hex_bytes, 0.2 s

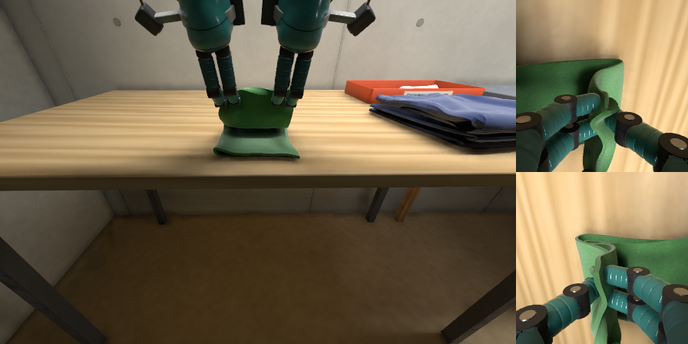R 42 62 348, -7 87 49, -5 49 -87, 0, tips 0 -8 146, 12 9 145, -12 9 146. L -50 62 349, 8 87 48, -3 -48 88, 0, tips 0 8 145, 12 -9 145, -12 -8 146. Base. Head 0 32. Camera 153, 0 53 85, 100 0 0

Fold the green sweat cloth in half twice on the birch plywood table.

80389C7F387F80F81EFFF80080080080080080080080080080976C7F876F7ED82CFFF800800800800800800800800800800800800800800
